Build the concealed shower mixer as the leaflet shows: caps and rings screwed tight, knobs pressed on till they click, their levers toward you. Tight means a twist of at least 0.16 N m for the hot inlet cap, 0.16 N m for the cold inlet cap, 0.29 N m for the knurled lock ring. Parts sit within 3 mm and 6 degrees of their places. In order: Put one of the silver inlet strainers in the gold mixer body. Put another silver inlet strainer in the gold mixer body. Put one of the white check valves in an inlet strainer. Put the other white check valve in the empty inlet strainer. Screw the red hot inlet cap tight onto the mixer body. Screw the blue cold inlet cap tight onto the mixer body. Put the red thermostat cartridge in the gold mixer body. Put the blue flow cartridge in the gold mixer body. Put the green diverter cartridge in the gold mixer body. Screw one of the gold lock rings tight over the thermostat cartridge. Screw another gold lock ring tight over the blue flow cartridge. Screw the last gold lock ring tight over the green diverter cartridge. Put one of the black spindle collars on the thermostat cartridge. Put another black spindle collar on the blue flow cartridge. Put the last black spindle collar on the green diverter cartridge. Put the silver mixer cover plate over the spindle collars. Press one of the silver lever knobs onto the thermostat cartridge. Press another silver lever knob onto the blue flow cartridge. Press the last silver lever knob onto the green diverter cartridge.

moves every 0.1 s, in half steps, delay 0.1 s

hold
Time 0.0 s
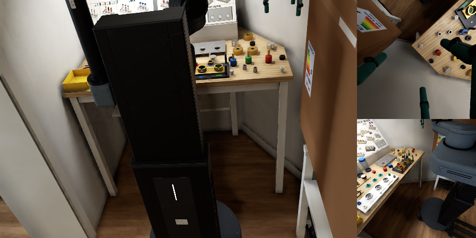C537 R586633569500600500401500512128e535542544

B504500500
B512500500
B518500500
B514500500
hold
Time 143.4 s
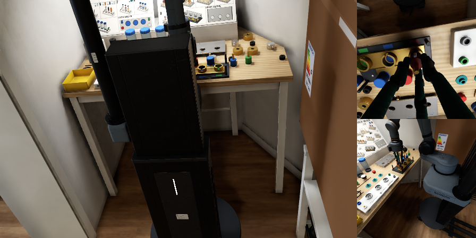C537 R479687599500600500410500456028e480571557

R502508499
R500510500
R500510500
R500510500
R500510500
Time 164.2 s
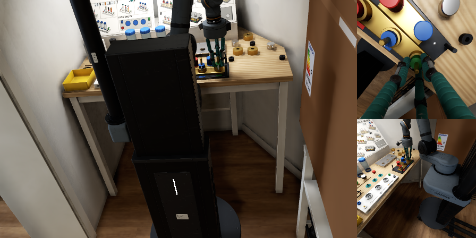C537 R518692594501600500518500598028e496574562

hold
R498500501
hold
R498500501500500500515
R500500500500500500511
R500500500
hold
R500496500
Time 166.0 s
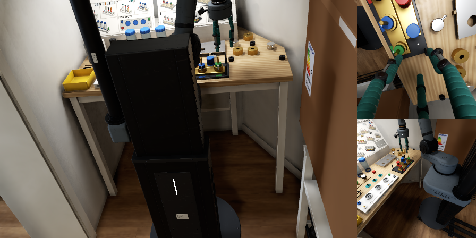C537 R529677609500600499452501588067e503577566

R555504579503400501500
R555504579502400499500
R552504578502402499500
R549508573503408501500
R541520562503424501500
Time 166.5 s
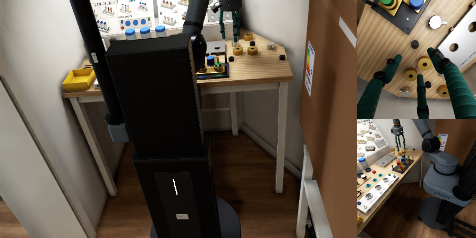C537 R542677630500600499401500515068e516594582

R530536545503444501500
R517552525503470498500
R508556512503490498500
R501544504502498499500
R498528501
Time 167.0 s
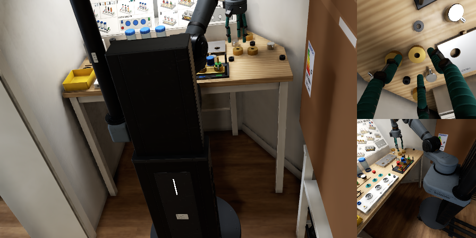C537 R548689638500600499402500480068e520605588

hold
R500502500
hold
hold
R500512500
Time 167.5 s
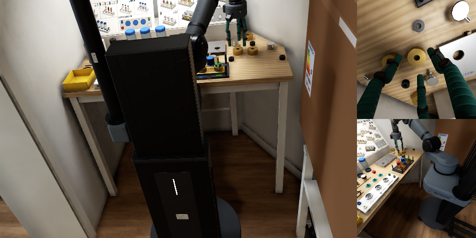C537 R548691639500600500402500479067e520604588

R500524500
R500536500
R501542502
R501534502
R501520502
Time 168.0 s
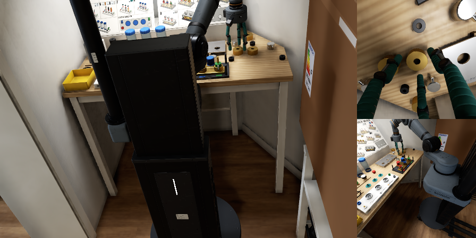C537 R548699639500600500402500480068e521608590

hold
hold
hold
R500500500500500500477
hold
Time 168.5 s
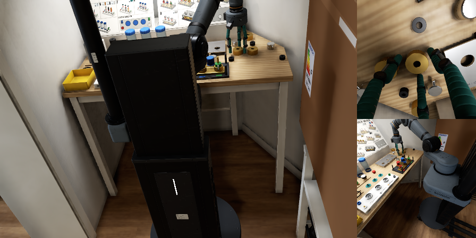C537 R548701639500600500402500480067e521608590

hold
hold
hold
hold
hold
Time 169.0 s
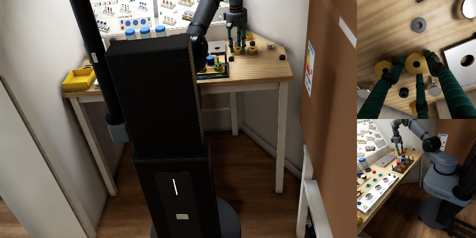C537 R548701639500600500402500480049e521608590

R500500500500500500494
hold
hold
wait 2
R498488501
R498472501
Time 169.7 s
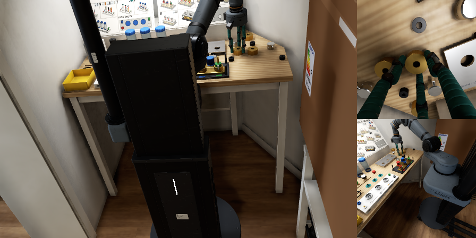C537 R548701639500600500402500480049e521608590

R498448501
R499432498
R500422500
R496422498500498500500
R482432491500486500500
